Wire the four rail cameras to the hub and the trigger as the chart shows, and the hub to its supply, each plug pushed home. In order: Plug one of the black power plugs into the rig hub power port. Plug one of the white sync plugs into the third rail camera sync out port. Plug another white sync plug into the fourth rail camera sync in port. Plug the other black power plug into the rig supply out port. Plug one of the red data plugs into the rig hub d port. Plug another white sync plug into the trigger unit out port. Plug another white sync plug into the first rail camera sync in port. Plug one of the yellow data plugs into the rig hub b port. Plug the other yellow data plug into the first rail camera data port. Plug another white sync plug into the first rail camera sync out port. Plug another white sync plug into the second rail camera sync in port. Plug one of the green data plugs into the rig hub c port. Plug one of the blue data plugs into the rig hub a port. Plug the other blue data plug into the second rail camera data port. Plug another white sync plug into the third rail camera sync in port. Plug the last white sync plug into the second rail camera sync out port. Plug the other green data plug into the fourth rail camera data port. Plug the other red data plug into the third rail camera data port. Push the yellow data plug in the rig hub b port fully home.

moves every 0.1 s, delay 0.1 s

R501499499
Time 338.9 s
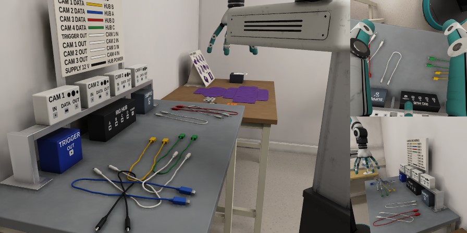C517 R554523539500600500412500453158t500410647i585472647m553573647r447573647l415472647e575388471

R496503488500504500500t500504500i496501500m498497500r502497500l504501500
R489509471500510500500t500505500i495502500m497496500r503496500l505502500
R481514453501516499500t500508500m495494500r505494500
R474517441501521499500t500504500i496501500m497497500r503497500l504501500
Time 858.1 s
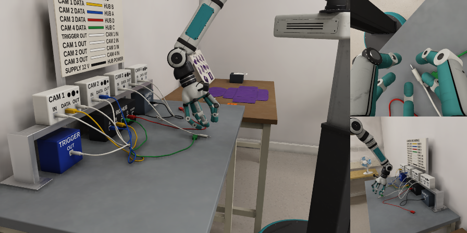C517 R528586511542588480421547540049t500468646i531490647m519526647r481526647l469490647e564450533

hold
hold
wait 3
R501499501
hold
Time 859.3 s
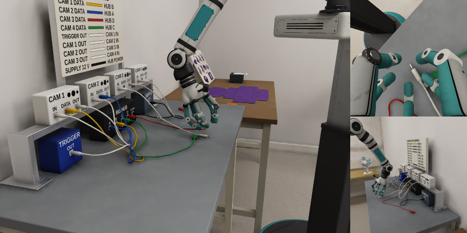C517 R528588512542588480421547540048t500468646i531490647m519526647r482526647l469490647e564451533

R500520503t500501500i498500500m499498500r501498500l502501500
R500514502t500504501i497501501m498497501r502498501l503501501
R500509501t500504501i497501501r501498501
R501508501m499503503r503496500l504501500
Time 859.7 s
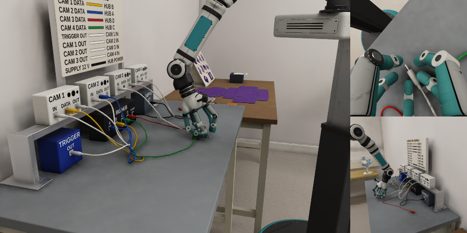C517 R527596513542589479421547540034t500472646i526492646m514515643r484521646l474492646e563459534

R501508501t500506500i495502500m498503504r503496500l506502500
R501508502i493502500r503497500
R502508502t500506500i490503500m498506504r503498500l505502500
R502507502t500505500i495501500m497506505r503499501l505502500
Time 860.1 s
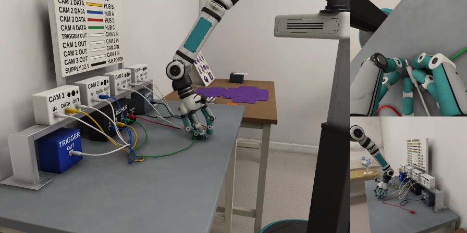C517 R525597513541589479420546540020t500479647i521493647m512506642r487515646l479493647e562461534

Rt500505500i495502500m500511505r503499501l505502500
R503507501t500505500i495503499r504500501l505501500
Rt500501499i497503498m499510504r502503500l502500499
R504504500t500503498i493505496m496507503r505500499l505501497
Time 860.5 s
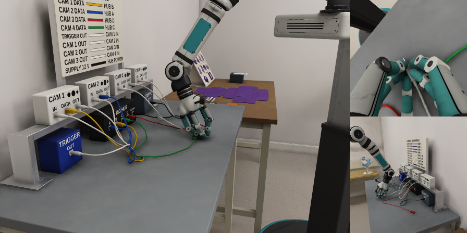C517 R525598514541589479420546540012t500485647i517492648m510502641r488510645l484495647e562462534

R504502501t500503498i491505495m495505502r506499498l506502496
R504499501i491505495m496505502
R504498501t500502499m496505502r506498498
R503498501m496504501
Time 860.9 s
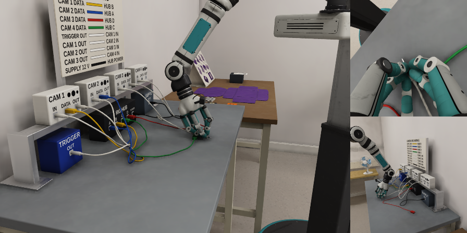C517 R525598514541589479421546540009t500488645i515493647m509503642r488511646l489496644e562462534

hold
Rr506497497
hold
hold
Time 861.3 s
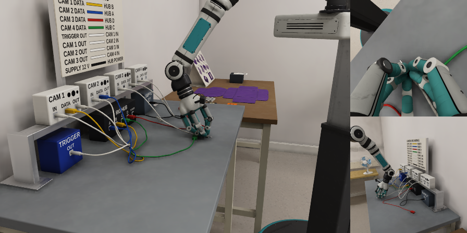C517 R525597514542588480421547540009t500488644i513494646m508505643r488511646l489497644e562461534

R503499501
R507498508
R512497515
R514498518
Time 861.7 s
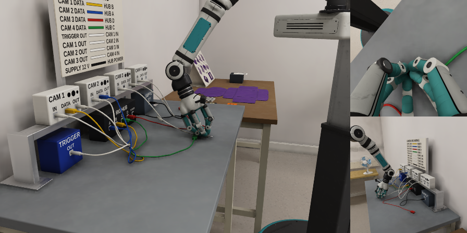C517 R526597515542588480421547540008t500488644i513494646m507505643r489511646l489497644e562460535

R513500516
R510500509t500499500i498503498m500504501r503498498l500499500
R507499502t500496502i501501500m502507503r501501500l497499502
R506498498t500491502i507499501m506512504r498505501l491497503
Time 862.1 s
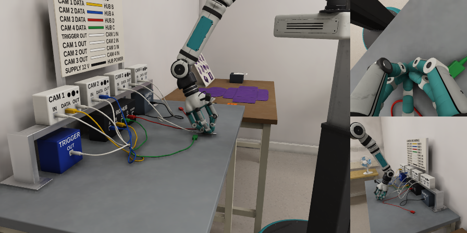C517 R531597522542588479421547540008t500488644i512494646m506505642r490512646l489497644e562457539

R506497498t500495502i504500501m504509504r499503501l494498502
R505496498t500494501i506499501m506512504r497505501l493498501
R503495498t500493500i507498500m507513503r496506500l493497500
R503492499t500491500i509497500r495507500l492497500
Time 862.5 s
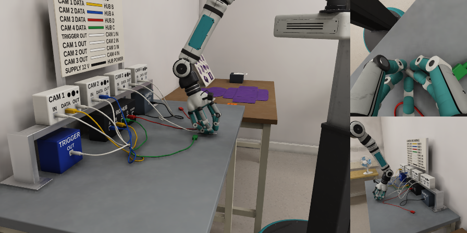C517 R533596521542588480421547540022t500481647i518494647m511515646r489516647l482494646e563455538

R502490500500500501500t500499500i501500500m499500500r499500500l499500500
R502491499504500508500t500499500i502500500m499499499r499501500l498500500
R503494499508500516500t500497500i504499500m501501499r498503500l496499500
R502496499510500520500t500492500i508498500m505505499r496507500l492497500
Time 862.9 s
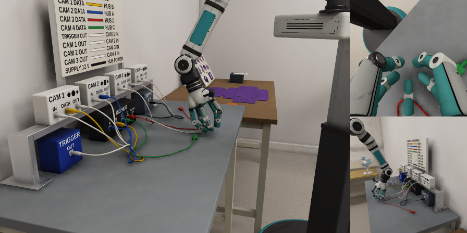C517 R533593521538591482419542541034t500476647i523493647m514521647r486520647l477493646e564449537

R500497500511500520500t500493500i507498500r496506500
R500497500508500516500
R500498499505500511500i502499500
R500499500503500506500
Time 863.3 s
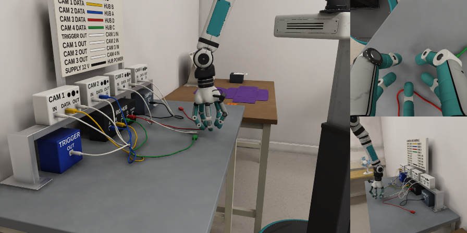C517 R533592521512599495411513545048t500468647i530491646m519525646r482526646l470490646e567437531

R500499500502500504500
hold
hold
R490498501500495500500
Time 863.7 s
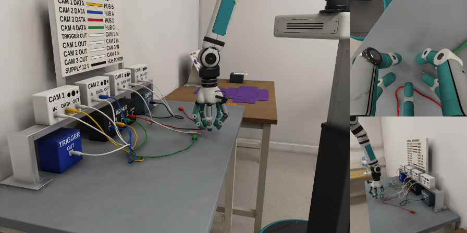C517 R532592521505600498411505545049t500468647i531490646m519526646r481526646l469490646e568435530

R479497502500489500500
R475497503500487500500
R477498504500488500500
R482499503500491500500
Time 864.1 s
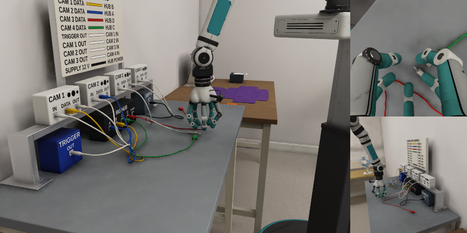C517 R525591522505600499406506533049t500468647i531490646m519526646r481526646l469490646e567438531

R488500503500493500500
R492499502500495500500
R495499502
R498500501500499501500
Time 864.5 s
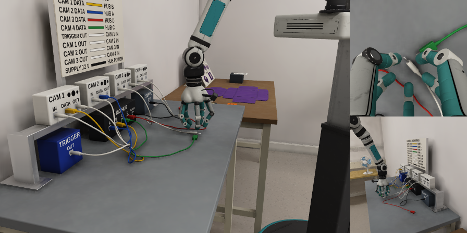C517 R518591523506600499403506523049t500468647i531490646m519526646r481526646l469490646e566441532

hold
hold
hold
hold
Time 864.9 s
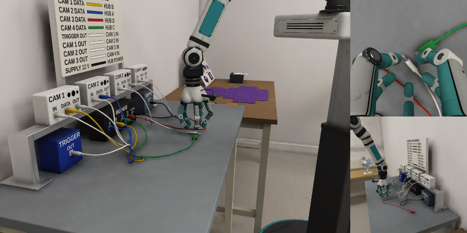C517 R517591523505600499403505522049t500468647i531490646m519526646r481526646l469490646e566441532

R503499500 B501501500
R505499499 B502503500
R507499498 B504505500
R509499498 B506507500
R512499498 B507508500
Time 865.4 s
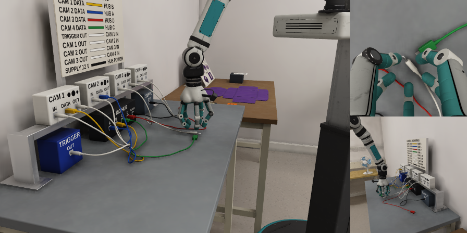C517 R518591523505600499403505522049t500468647i531490646m519526646r481526646l469490646e565440532

R513499498 B508509500
R515499497 B509510500
R516499496 B510511500
R516499496 B510512500
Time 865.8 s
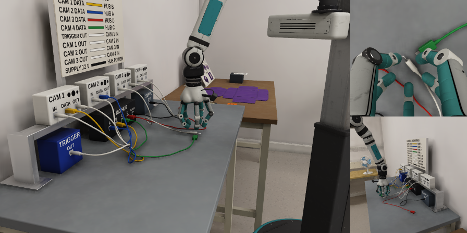C517 R518591523505600499403505522049t500468647i531490646m519526646r481526646l469490646e561438532

R516499497 B510512500
R515499497 B510511500
R515499497 B509510500
R514499498 B508510500
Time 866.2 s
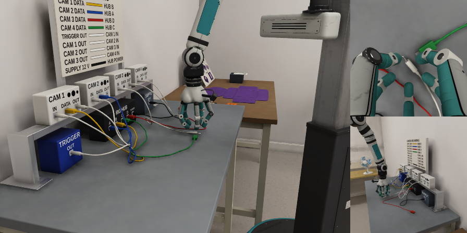C517 R518591523505600499403505522049t500468647i531490646m519526646r481526646l469490646e556435532

R512499497 B507509500
R509499497 B506507500
R507499498 B504504500
R505499500 B502502500
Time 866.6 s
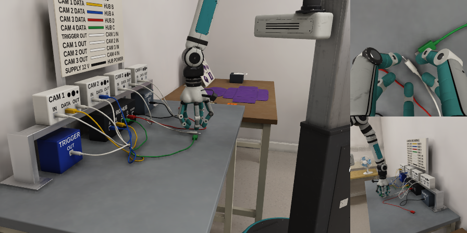C517 R518591523505600499403505522049t500468647i531490646m519526646r481526646l469490646e552434531

hold
hold
hold
R499501496504498502500
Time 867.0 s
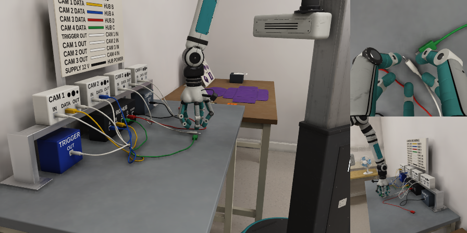C517 R518591523505600499403505522049t500468647i531490646m519526646r481526646l469490646e551433531

R498502493509496504500
R498503490510497503500
R498503490509499500500
R499505495
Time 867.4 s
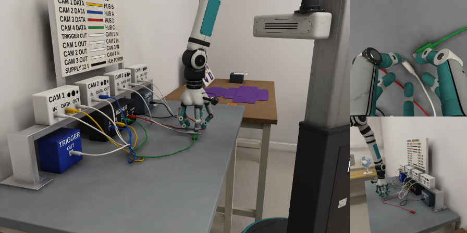C517 R517592520502600509402500518049t500468647i531490646m519526646r481526646l469490646e552435526

R500505499502500500500
R501504502
R501502501
R502501498
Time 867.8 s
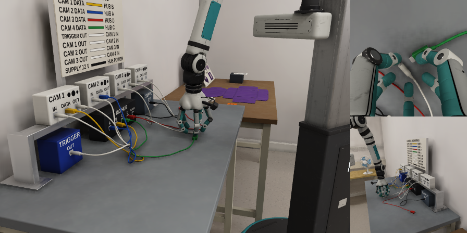C517 R516594519502599514402500518049t500468647i531490646m519526646r481526646l469490646e552438523

R503500495
R505499492
R506499489
R505500490
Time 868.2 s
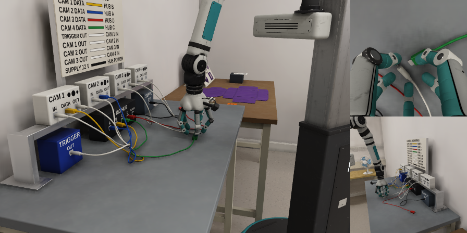C517 R517595517502599514402500518049t500468647i530490646m519526646r481526646l469490646e552438521

R503500492
R502498496499500500500
R501496499498500500500i502499501
R500492505496500501500
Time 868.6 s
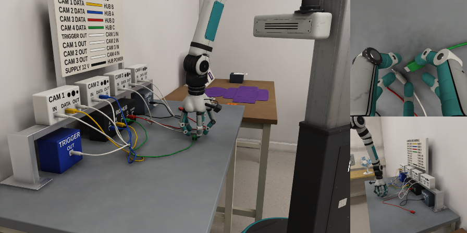C517 R518595514502599514402500518049t500468647i530490646m519526646r481526646l469490646e553438519

R499490509494500501500
R499492514493500502500
R500496517494500501500
R502498518495500498500
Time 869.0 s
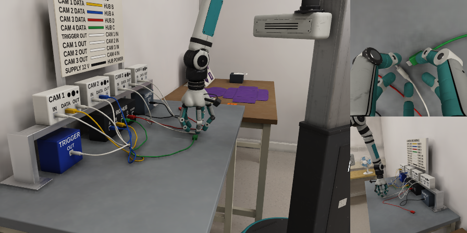C517 R518592517501600506402500518049t500468647i531490647m519526646r481526646l469490646e553434524

R502498516495500495500
R502499510
hold
hold
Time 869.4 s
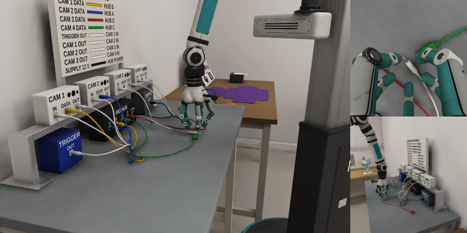C517 R518591523505600499402505518049t500468647i531490647m519526646r481526646l469490646e551433531

R501499500500500500500
hold
hold
R500500498504500501500
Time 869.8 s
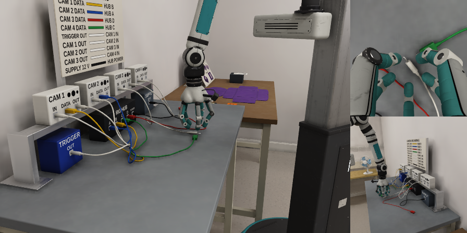C517 R518591523505600499402505518049t500468647i531490647m519526646r481526646l469490646e551433531

R499501495507500502500
R498502493509500502500
R498502493509500502500
R497502493511499500500
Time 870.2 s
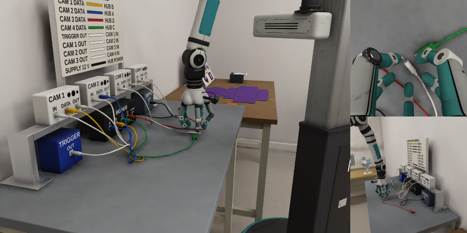C517 R517592521503600508402502518049t500468647i531490647m519526646r481526646l469490646e552435527

R497503493512499499500
R498505495509500499500
R500506498505500500500
R501504500502500500500
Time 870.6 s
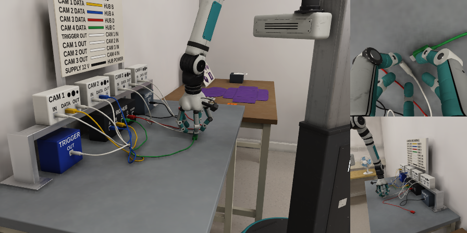C517 R516594519504597523402500518049t500468647i531490647m519526646r481526646l469490646e553439519

R502503501i501500501
R503502499
R504502495i503500501
R504502491i504500502
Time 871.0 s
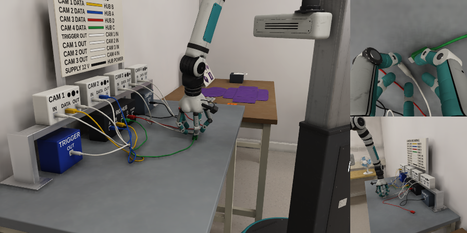C517 R516594518504597524402499518049t500468647i528490645m519526646r481526646l469490646e553440518

R505501488i506499503
R505501489i508498503
R505500491i509497504
R504498495499500500500i510496504
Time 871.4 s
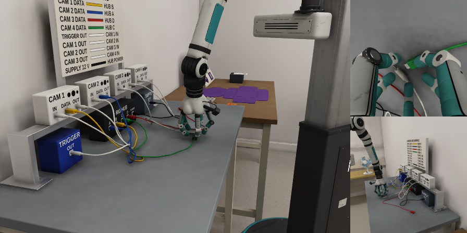C517 R517595514504597524402499518049t500468647i526492645m519526646r481526646l469490646e554441515

R502496500497500500500i511496504
R501493506492500501500i506498502
R500490511488500502500i498500499
R502492515488500502500i495501498
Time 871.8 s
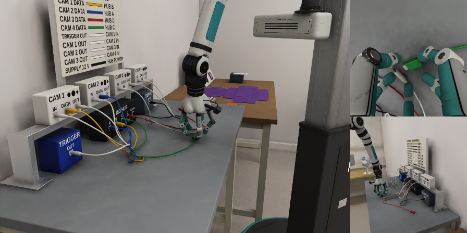C517 R518593513503598519402500518049t500468647i536489648m519526646r481526646l469490646e554438517

R503496518489500501500
R503498520491500499500
R502499519493501496500
R501499512
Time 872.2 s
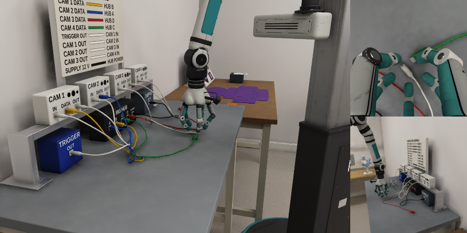C517 R518591520502600503402501518049t500468647i531490647m519526646r481526646l469490646e552433527

R501499504498500499500
hold
hold
R498500499504500500500
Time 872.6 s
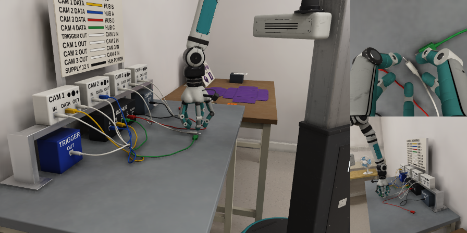C517 R519591522505600499402505518049t500468647i531490647m519526646r481526646l469490646e551433531

R495501497507500501500
R494501496509499502500
R493501495510499502500
R488503494512500501500
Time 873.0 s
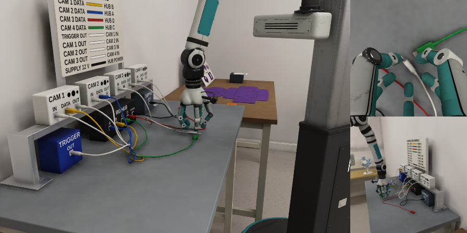C517 R517592522504600508402502518049t500468647i531490647m519526646r481526646l469490646e552435527

R485505493514500499500
R490506493515500498500
R497507495514500498500
R500506498509500499500
